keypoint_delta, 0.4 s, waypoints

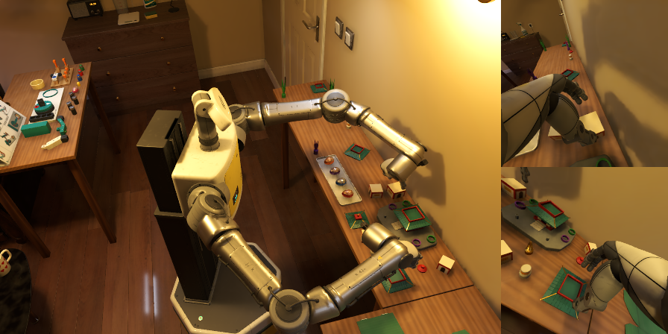R 398 1134 712, 0 100 0, 97 0 24, 68, tips 12 9 134, 26 93 135, 7 93 136, -11 43 71. L 505 1131 1103, 36 93 10, 27 0 -96, 69, tips 12 -8 134, 26 -93 136, 7 -94 135, -11 -44 71. Base. Camera 1995, -5 68 73, 100 8 0

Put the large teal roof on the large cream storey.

R500500500495500499504500501t500500500i500499500m500499500r500500500 L499537497499501505502501496t500499499i500500500m500503500r500500500 B500500500
